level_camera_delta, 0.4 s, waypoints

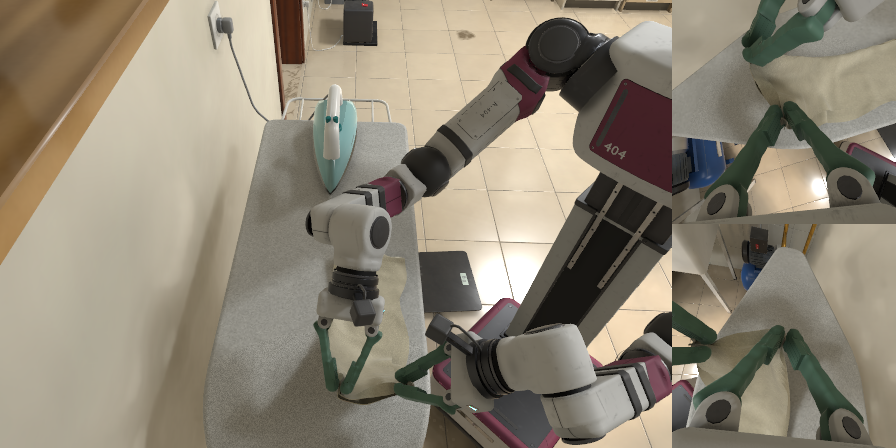R 6 626 270, -14 68 -72, -98 1 20, 2. L 97 636 271, -68 72 16, 15 -7 99, 2. Camera 1642, 0 75 67, 100 0 0

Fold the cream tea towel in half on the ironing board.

R497545468494501502498 L498545468494497504498
